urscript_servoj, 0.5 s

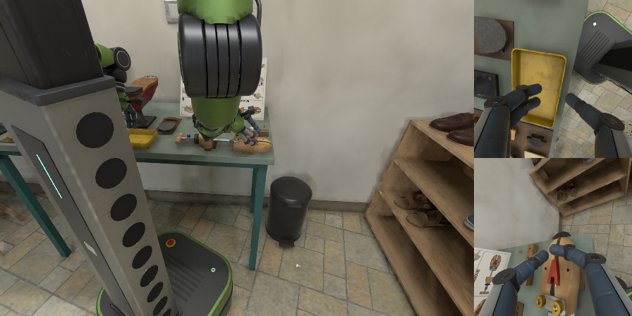R joints -42 -28 84 -118 -45 -87, 377 -190 892, 72 -38 -58, -69 -52 -51, 19, tips 0 -15 146, 12 3 141, -12 38 146. L joints 10 -42 114 11 -101 20, 147 220 882, 15 8 -98, -85 -50 -17, 36, tips 0 27 145, 12 -25 146, -12 -26 146. Torso joints 815. Base. Camera -292 -503 1265, 72 42 -56, 52 -86 2
servoj([-0.7279, -0.4939, 1.4728, -2.0547, -0.7853, -1.5270]) # right
rq_move(217) # right
set_thumb([0.000, -0.015, 0.146]) # right
set_index([0.012, 0.003, 0.141]) # right
set_middle([-0.012, 0.038, 0.146]) # right
servoj([0.1739, -0.7276, 1.9971, 0.1863, -1.7592, 0.3507]) # left
rq_move(183) # left
set_thumb([0.000, 0.027, 0.145]) # left
set_index([0.012, -0.025, 0.146]) # left
set_middle([-0.012, -0.026, 0.146]) # left
set_torso([0.815])
set_base([0.000, 0.000, 0.0000])

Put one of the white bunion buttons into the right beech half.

rq_move(47) # right
set_thumb([0.000, -0.066, 0.146]) # right
set_index([0.012, 0.064, 0.148]) # right
set_middle([-0.012, 0.064, 0.147]) # right
set_index([0.012, -0.026, 0.146]) # left
set_base([0.000, 0.000, -0.0001])
